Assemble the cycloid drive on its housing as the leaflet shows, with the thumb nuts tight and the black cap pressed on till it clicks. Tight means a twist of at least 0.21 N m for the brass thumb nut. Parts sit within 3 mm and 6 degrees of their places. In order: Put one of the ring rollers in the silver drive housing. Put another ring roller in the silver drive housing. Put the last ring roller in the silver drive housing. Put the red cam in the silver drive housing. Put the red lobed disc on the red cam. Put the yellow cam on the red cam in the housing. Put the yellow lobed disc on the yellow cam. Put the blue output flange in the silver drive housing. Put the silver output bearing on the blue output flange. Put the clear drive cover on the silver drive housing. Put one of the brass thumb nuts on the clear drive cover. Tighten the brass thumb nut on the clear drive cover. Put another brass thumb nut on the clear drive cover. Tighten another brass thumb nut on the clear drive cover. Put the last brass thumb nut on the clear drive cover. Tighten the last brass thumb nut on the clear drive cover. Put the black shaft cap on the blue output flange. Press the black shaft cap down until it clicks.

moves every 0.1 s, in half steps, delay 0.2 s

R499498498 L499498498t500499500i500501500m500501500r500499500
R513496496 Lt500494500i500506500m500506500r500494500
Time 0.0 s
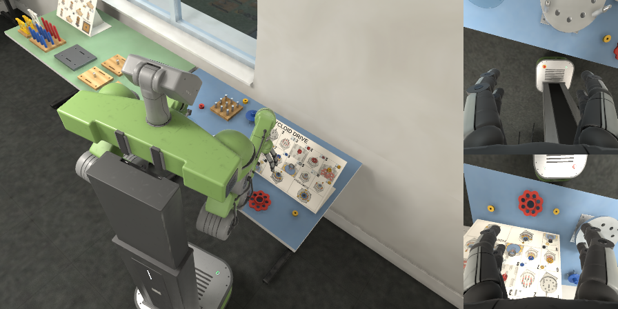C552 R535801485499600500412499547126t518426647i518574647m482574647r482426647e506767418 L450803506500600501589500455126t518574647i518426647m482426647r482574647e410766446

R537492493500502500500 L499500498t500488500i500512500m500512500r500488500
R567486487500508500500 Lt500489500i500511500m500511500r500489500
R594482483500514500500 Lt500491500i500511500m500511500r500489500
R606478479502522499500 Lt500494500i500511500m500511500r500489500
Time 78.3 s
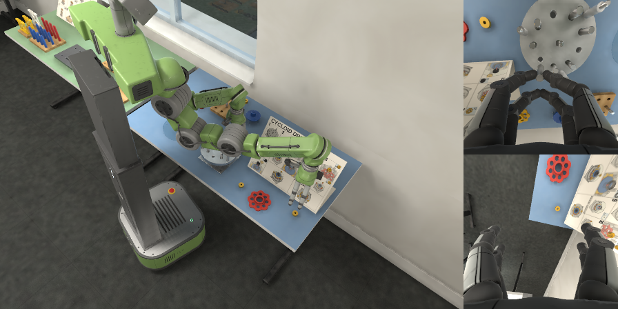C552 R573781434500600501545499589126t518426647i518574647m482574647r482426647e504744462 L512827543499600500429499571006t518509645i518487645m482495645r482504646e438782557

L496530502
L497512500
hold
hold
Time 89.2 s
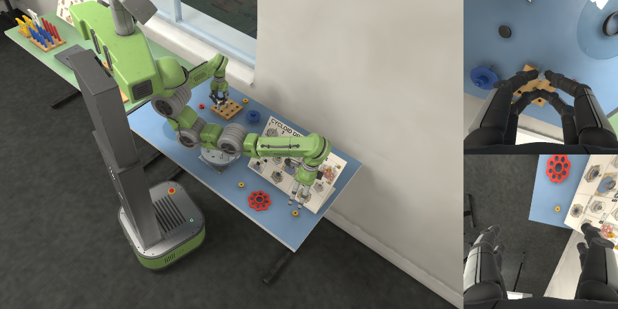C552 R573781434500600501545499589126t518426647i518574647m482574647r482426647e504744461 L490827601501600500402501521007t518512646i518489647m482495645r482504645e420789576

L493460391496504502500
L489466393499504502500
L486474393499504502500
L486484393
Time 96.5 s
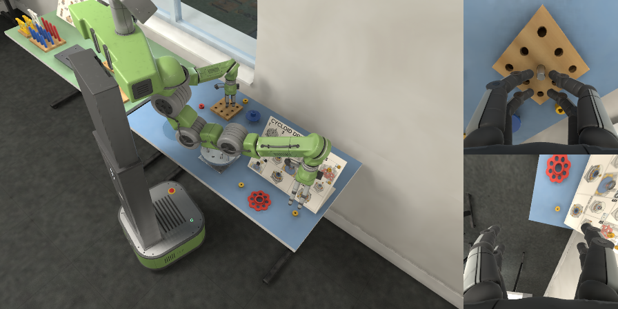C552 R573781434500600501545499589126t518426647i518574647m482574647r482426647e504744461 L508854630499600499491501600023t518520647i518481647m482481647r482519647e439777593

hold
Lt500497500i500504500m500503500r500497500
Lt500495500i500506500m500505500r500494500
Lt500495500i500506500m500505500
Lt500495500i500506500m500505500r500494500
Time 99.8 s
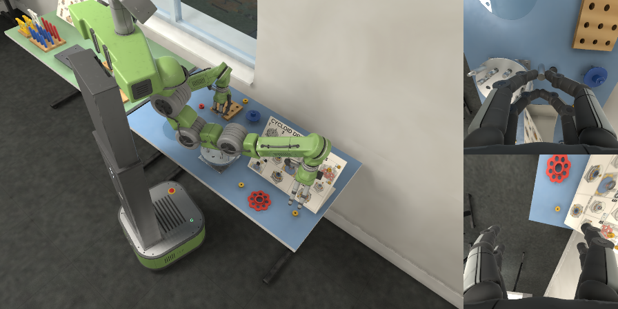C552 R573781434500600501545499589126t518426647i518574647m482574647r482426647e504744462 L496819569500600501566499575007t518512646i518489646m482494645r482504645e420778567

L479484400499540502500
L481488401499540502500
L479492403497540500500
L479494403497538500500
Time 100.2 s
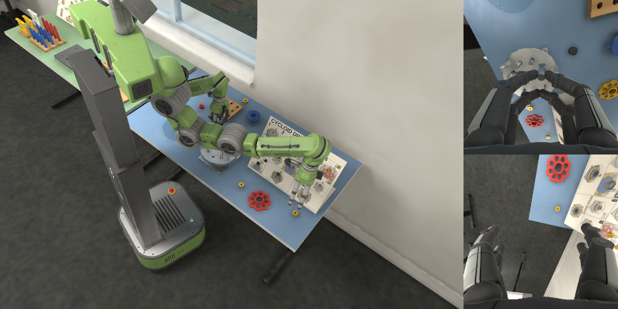C552 R573781434500600501545499589126t518426647i518574647m482574647r482426647e504744462 L492816548500600502585500553007t518512646i518489646m482494645r482504645e418775562

L479500400499534502500
L479510403500528500500
L483528425498518499500
L489548455497508500500
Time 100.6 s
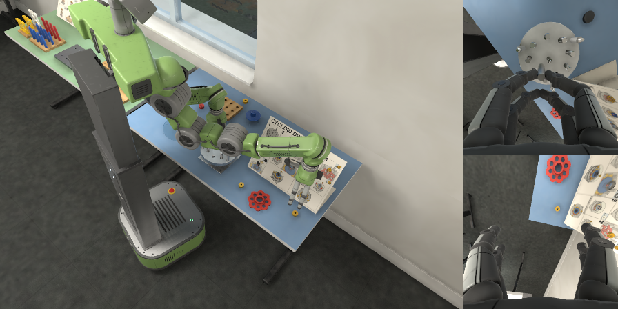C552 R573781434500600501545499589126t518426647i518574647m482574647r482426647e504744462 L488816526499600502595500530007t518512646i518489646m482494645r482504645e419775556

L493568480
L492576497498500499500
L495564504
L498544503
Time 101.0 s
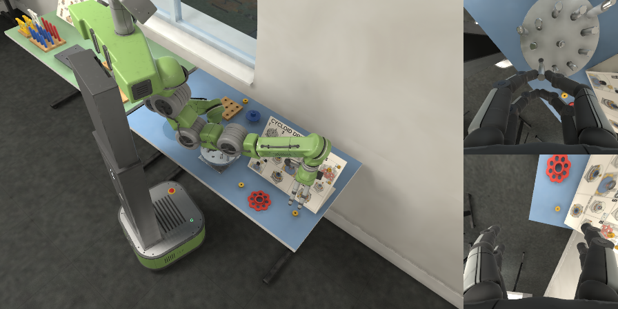C552 R573781434500600501545499589126t518426647i518574647m482574647r482426647e504744462 L486830520499600502597501526007t518512646i518489646m482494645r482504645e418782554

L499522502
hold
hold
hold
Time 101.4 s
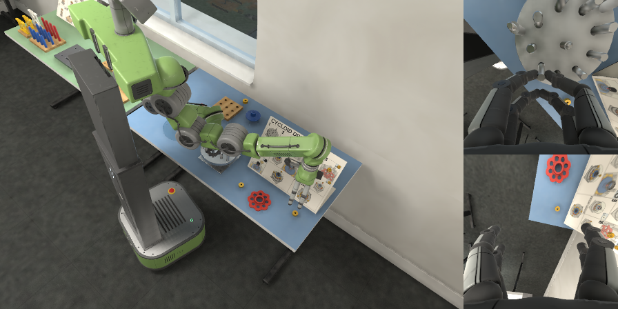C552 R573781434500600501545499589126t518426647i518574647m482574647r482426647e504744462 L486836520499600501596500526007t518512646i518489646m482494645r482504645e417784555

L497504500
L497512498
L497514498i499536478
L497512498i499536478
L496508499i499536478
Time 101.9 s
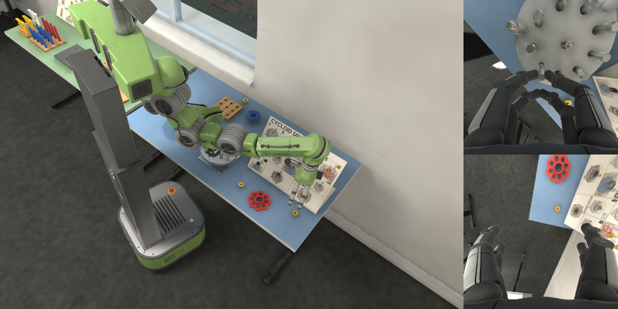C552 R573781434500600501545499589126t518426647i518574647m482574647r482426647e504744462 L486838520499600501596500526007t518512646i518489646m482494645r482504645e416785555

L497502500i499536478
Li499536478
Li499536478
L497500500i499536478
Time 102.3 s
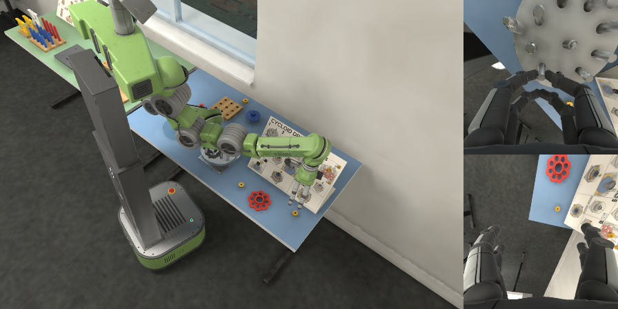C552 R573781434500600501545499589126t518426647i518574647m482574647r482426647e504744462 L486839520499600501596500526007t518512646i518489646m482494645r482504645e416785555

L499504502i499536478
L499508502i499536478
L499510502i499536478
L499508502i498536478
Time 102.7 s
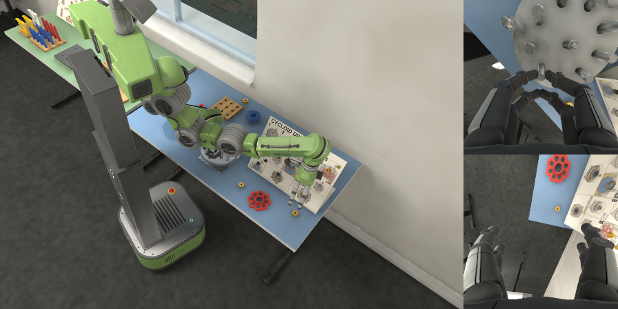C552 R573781434500600501545499589126t518426647i518574647m482574647r482426647e504744462 L486840520499600501596500526007t518512646i518489646m482494645r482504645e416786555

Li498536478
Li498536477
Li498536477
Li498536477
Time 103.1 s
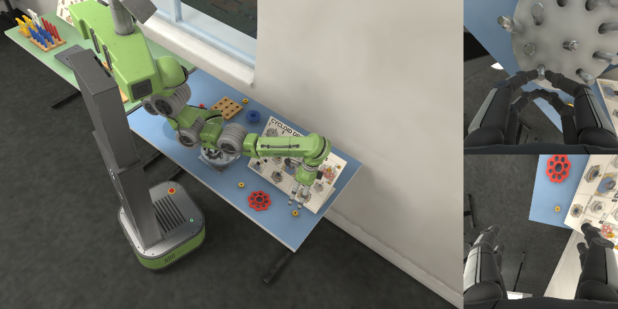C552 R573781434500600501545499589126t518426647i518574647m482574647r482426647e504744462 L486841520499600501596500526007t518512646i518489646m482494645r482504645e416786555

Lt500481491i499528485m500525485r500475484
Lt500493498i499510496m500509496r500491496
Lt500501500i500499500m500499500r500501500
L497502500t500501500m500499500r500501500
L497500500t500502500i500499500m500499500r500501500
L497490500t500502500i500499500m500499500r500501500
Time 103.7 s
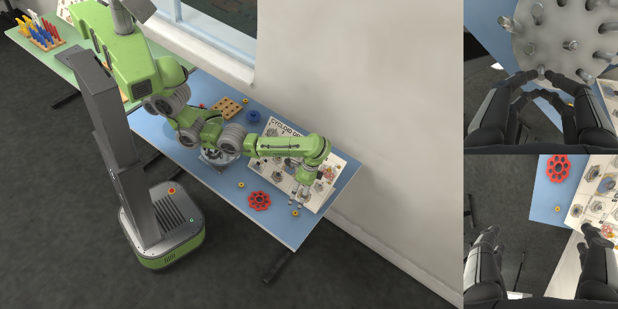C552 R573781434500600501545499589126t518426647i518574647m482574647r482426647e504744462 L486841520499600501596500526011t518514646i518487647m482492646r482506646e416786555

L497474500t500505500i500495500m500493500r500506500
L497452500t500506500i500494500m500490500r500512500
L495436506t500504500
L488438536500498500500t500501500
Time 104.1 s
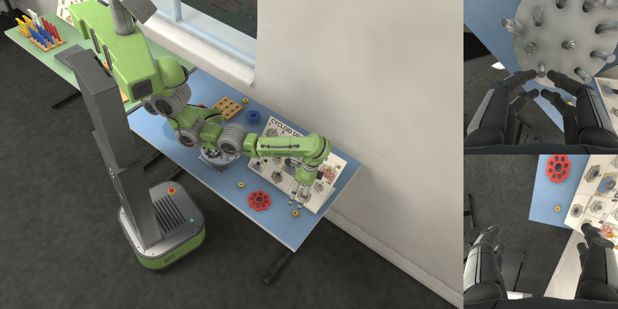C552 R573781434500600501545499589126t518426647i518574647m482574647r482426647e504744462 L486836520500600501596500526020t518519647i518483647m482486646r482511646e416784555

L482450569500496500500t500499500m500497501r500504501
L477468592500494500500r500502500
L477480602502492501500
L477490609500490503500
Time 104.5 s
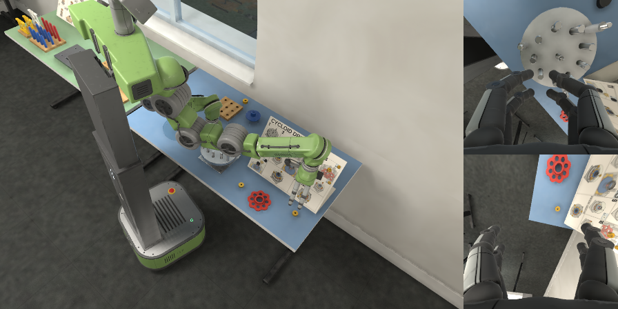C552 R573781434500600501545499589126t518426647i518574647m482574647r482426647e504744462 L483825532501600500596499529023t518520647i518481647m482481647r482519647e412782560

L478498611502488501500
L480504609502488501500
L481506607502488501500
L482510606502488501500
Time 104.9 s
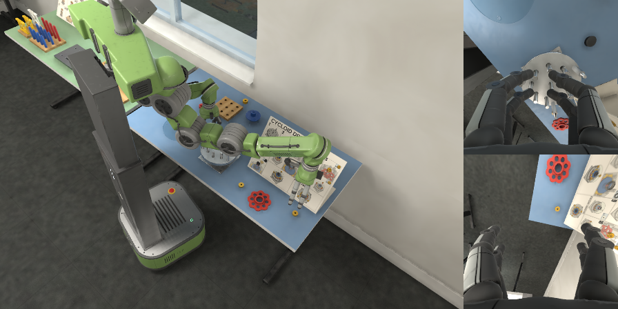C552 R573781434500600501545499589126t518426647i518574647m482574647r482426647e504744462 L479824555500600499593500536023t518520647i518481647m482481647r482519646e404781565

L479512606504488501500
L476512607504488501500
L476512607502488501500
L478522605502488501500
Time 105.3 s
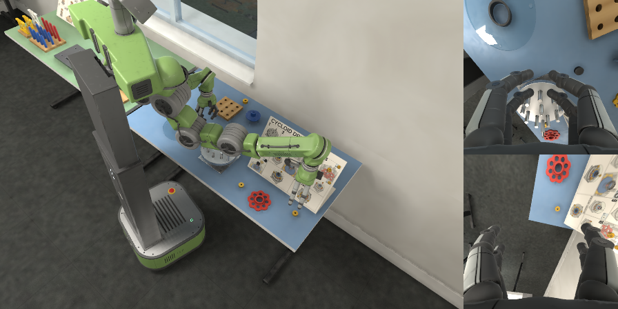C552 R573781434500600501545499589126t518426647i518574647m482574647r482426647e504744462 L476826577500600500590500544023t518520647i518481647m482481647r482519646e400782568

L478532605503488500500
L478538605503488500500
L479540606503490500500
L479542603502490501500
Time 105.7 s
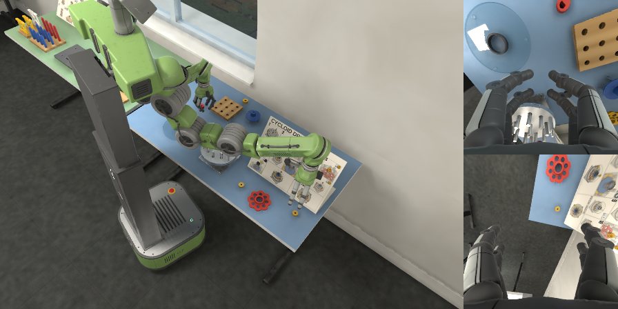C552 R573781434500600501545499589126t518426647i518574647m482574647r482426647e504744462 L472832599499600500586501552023t518520647i518481647m482481647r482519646e401783570

L480542602502488501500
L479546599503488500500
L481552593503492500500
L483560577501494498500
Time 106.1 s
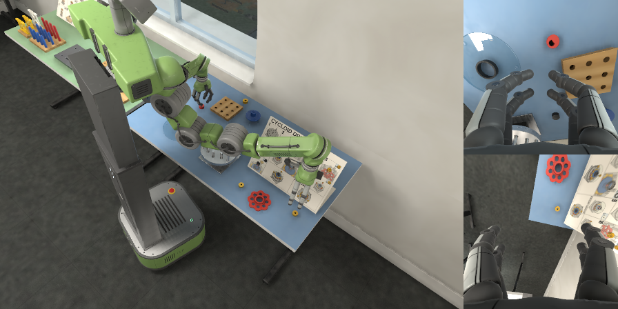C552 R573781434500600501545499589126t518426647i518574647m482574647r482426647e504744461 L468841620499600500581501558023t518520647i518481647m482481647r482519646e405785576

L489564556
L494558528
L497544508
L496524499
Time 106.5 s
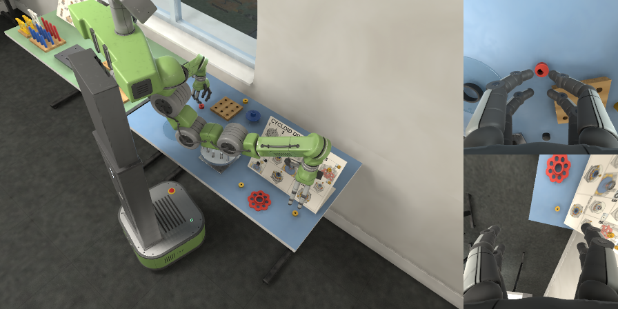C552 R573781434500600501545499589126t518426647i518574647m482574647r482426647e504744461 L466855632499600499580501560023t518520647i518481647m482481647r482519646e408787582

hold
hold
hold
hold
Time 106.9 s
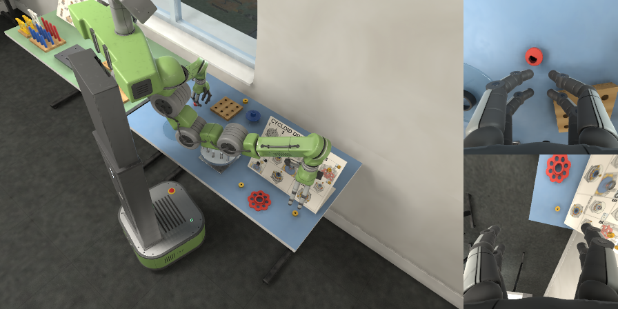C552 R573781434500600501545499589126t518426647i518574647m482574647r482426647e504744461 L466857632499600500580501561023t518520647i518481647m482481647r482519646e408788581

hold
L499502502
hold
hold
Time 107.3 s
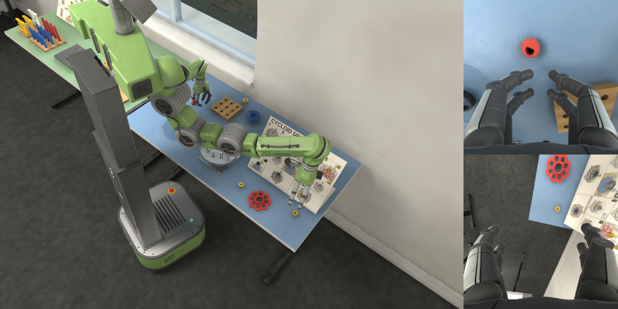C552 R573781434500600501545499589126t518426647i518574647m482574647r482426647e504744461 L466857632499600500580501560023t518520647i518481647m482481647r482519646e408788581

hold
L487494508500480500500t500502500i500497500m500497500r500503500
L477490515500456500500
L471488519500438500500i500498500m500498500
L470490518500428500500
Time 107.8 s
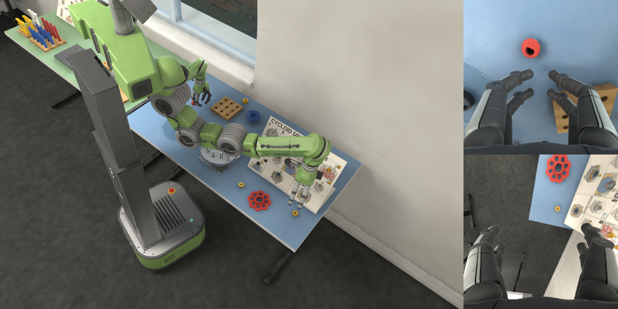C552 R573781434500600501545499589126t518426647i518574647m482574647r482426647e504744461 L465857633499600500573500568025t518521647i518479647m482479647r482521646e407789581

L470490518500422500500
L470492518500422500500
L469498519500422500500
L471504519500424500500
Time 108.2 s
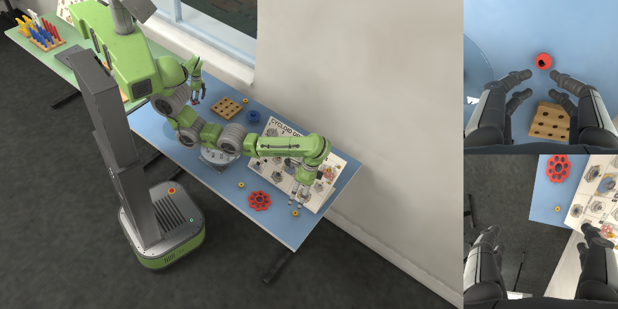C552 R573781434500600501545499589126t518426647i518574647m482574647r482426647e504744461 L459854638500600500528500596027t518522647i518478647m482478647r482522646e405789581

L481514513499438502500
L490522507499456502500
L496516502500476500500
hold
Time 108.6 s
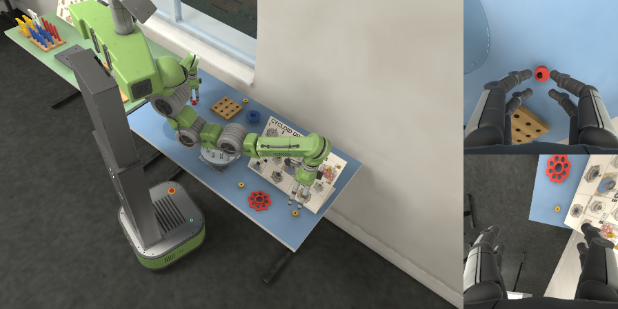C552 R573781434500600501545499589126t518426647i518574647m482574647r482426647e504744461 L454856641499600499479501598027t518522647i518478647m482478647r482522646e404791582

hold
hold
hold
L496510502
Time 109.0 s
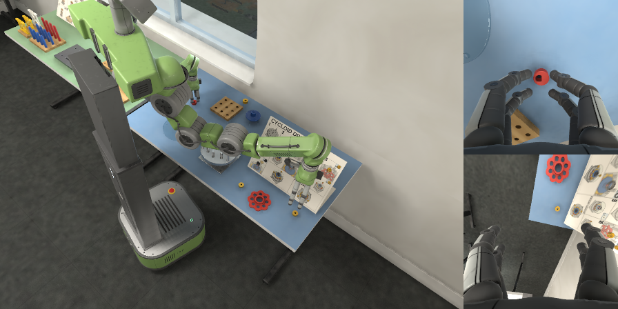C552 R573781434500600501545499589126t518426647i518574647m482574647r482426647e504744461 L454858642499600499472501596027t518522647i518478647m482478647r482522646e404791581

L498520503
L499526502
L500526500
L498518499
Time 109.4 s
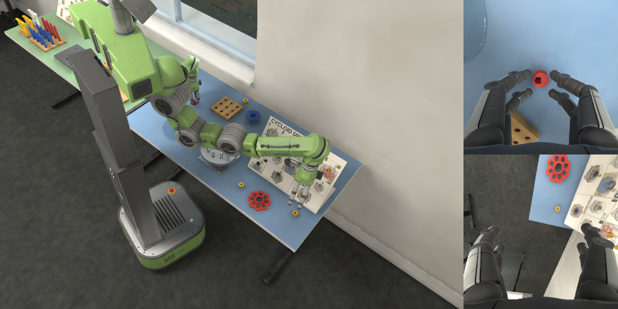C552 R573781434500600501545499589126t518426647i518574647m482574647r482426647e504744461 L454861642499600499472501596027t518522647i518478647m482478647r482522646e404791582

L498510499
L497504500
hold
hold
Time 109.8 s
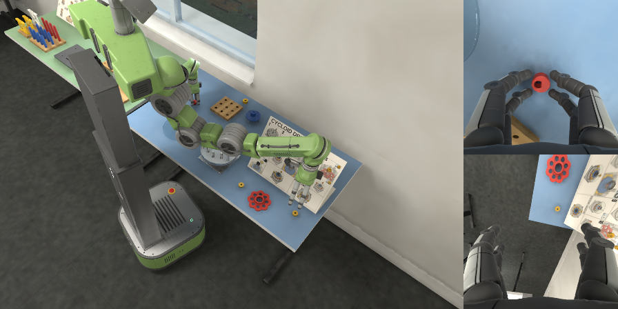C552 R573781434500600501545499589126t518426647i518574647m482574647r482426647e504744461 L454864642499600499473501596027t518522647i518478647m482478647r482522646e404792582

hold
Lt500495500i500506500m500506500r500496500
hold
Lt500495500i500506500m500506500r500496500
Lt500496500i500505500m500505500r500496500
Lt500497500r500496500
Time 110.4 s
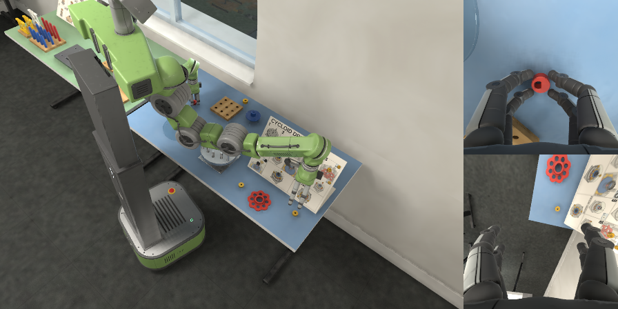C552 R573781434500600501545499589126t518426647i518574647m482574647r482426647e504744461 L454864642499600499473501596018t518517647i518483647m482483647r482519646e404792582

Lt500499500i500501499m500501499r500498500
Lt500496498i500506497m500507497r500495498
Lt500494497i500509496m500509496r500493497
Lt500497499i500504499m500504499r500497499
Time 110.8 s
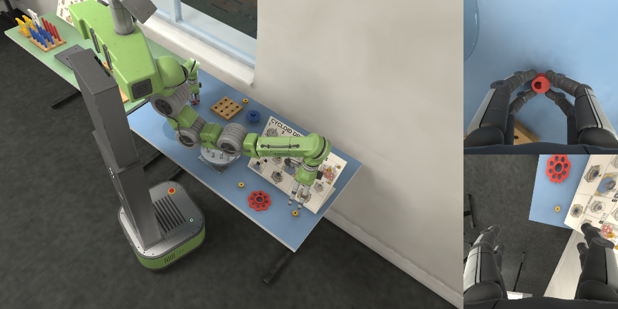C552 R573781434500600501545499589126t518426647i518574647m482574647r482426647e504744461 L454864642499600499473501596012t518514647i518486647m482486647r482516646e404792582

Lt500497499i500504499m500504499r500497499
Lt500496499i500504499m500505499r500497499
hold
hold
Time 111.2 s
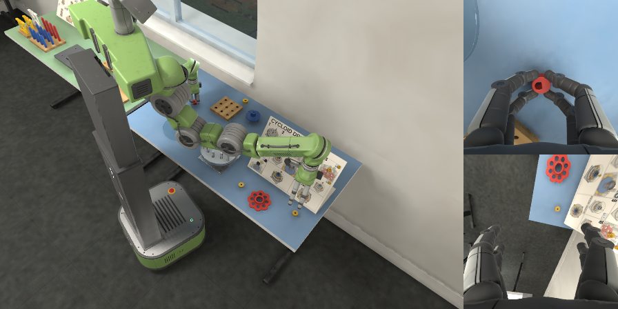C552 R573781434500600501545499589126t518426647i518574647m482574647r482426647e504744461 L454864642499600499473501596007t519513646i518489645m482489646r482513645e404792582

L500488500t500497499i500504499m500504499
L500474500500504500500t500498499i500503499m500503499r500498499
L500458500500520500500m500502499r500499500
L500444500500538500500i500502499
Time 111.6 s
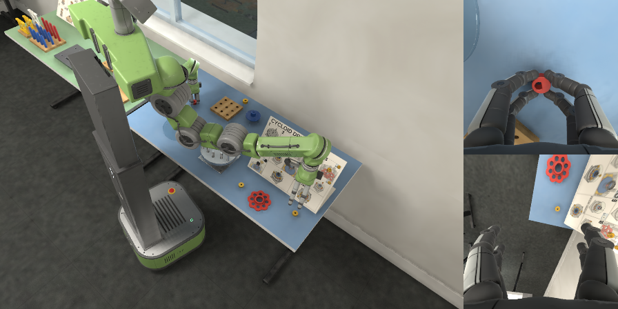C552 R573781434500600501545499589126t518426647i518574647m482574647r482426647e504744461 L454862642499600499474500596007t519513646i518489646m482489646r482513645e404791582

L502438501500558500500
L500440500500572500500i500503499r500497499
L500442500500580500500m500503499
L501442498499582502500t499497499
